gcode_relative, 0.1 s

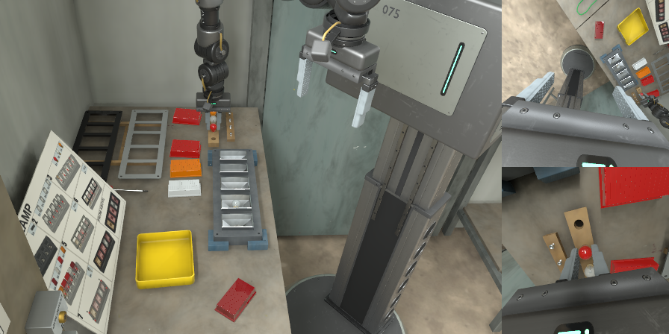R 58 -633 39, 0 0 -100, 76 -65 0, 24. L 314 -40 541, 0 0 -100, 0 -100 0, 110. Base. Camera 890 315 967, -55 -51 -66, -71 70 6

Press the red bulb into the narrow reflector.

T1 G91 G1 X0.0 Y0.0 Z0.0 A0.0 B0.0 C0.0 S17.5
